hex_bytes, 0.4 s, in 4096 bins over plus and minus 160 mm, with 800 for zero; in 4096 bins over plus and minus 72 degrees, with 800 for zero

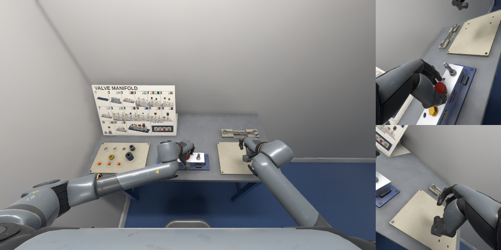R 270 604 308, 0 100 -1, -1 1 100, 16, tips 17 24 107, 26 69 109, 6 44 75, -13 40 66. L -4 662 323, 1 100 -1, -54 -1 -84, 36, tips 17 -21 123, 26 -73 125, 6 -73 125, -13 -40 66. Base. Head 0 52. Camera 752, 0 78 62, 100 0 0

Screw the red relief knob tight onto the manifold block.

800800800800800800D508008008008008008008008008008008008007FC7F08018097FE28CA19800800800800800800800800800800800800800800800800800
